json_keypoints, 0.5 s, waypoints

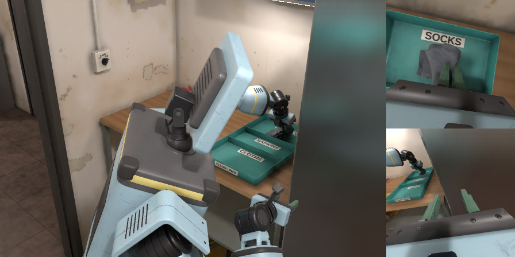R 406 31 185, 64 72 -27, 75 -67 0, 50. L 587 714 56, 33 35 -88, 68 -73 -3, 8. Base. Camera 77 -955 969, 4 88 -47, 100 -5 0
{"right": {"points": [328.5, -55.1, 216.8, 379.6, 54.5, 185.0, 431.7, 7.8, 185.0]}, "left": {"points": [547.0, 671.9, 160.7, 596.8, 703.3, 55.1, 577.4, 724.1, 56.0]}, "base": [0.0, 0.0, 0.000]}

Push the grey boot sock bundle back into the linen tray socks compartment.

{"right": {"points": [328.4, -54.9, 216.7, 379.6, 54.5, 184.8, 431.7, 7.9, 184.8]}, "left": {"points": [513.1, 706.5, 173.6, 581.5, 717.4, 74.7, 564.3, 735.8, 68.3]}}
